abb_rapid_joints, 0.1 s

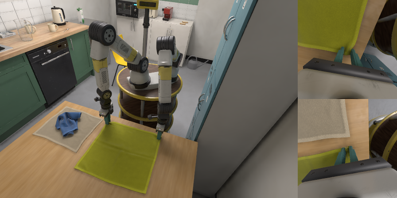R joints 57 34 -7 138 15 0 -125, 237 -446 15, 0 0 -100, -74 67 0, 16. L joints -52 60 -22 102 25 28 65, 496 -160 16, 0 0 -100, -74 67 0, 26. Camera 1045 -583 873, -68 39 -62, 44 90 8
T_ROB_R: MoveAbsJ [57.0,34.0,-6.7,138.3,15.1,-0.4,-125.5], vmax, fine, tool0;
T_ROB_R: g_MoveTo 15.9;
T_ROB_L: MoveAbsJ [-52.1,59.7,-21.7,102.4,24.8,28.0,64.8], vmax, fine, tool0;
T_ROB_L: g_MoveTo 26.1;

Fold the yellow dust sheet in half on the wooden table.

T_ROB_R: MoveAbsJ [56.6,34.2,-6.9,137.8,15.2,0.0,-125.4], vmax, fine, tool0;
T_ROB_R: g_MoveTo 8.2;
T_ROB_L: MoveAbsJ [-52.1,60.0,-21.8,101.9,24.8,28.2,64.9], vmax, fine, tool0;
T_ROB_L: g_MoveTo 8.2;
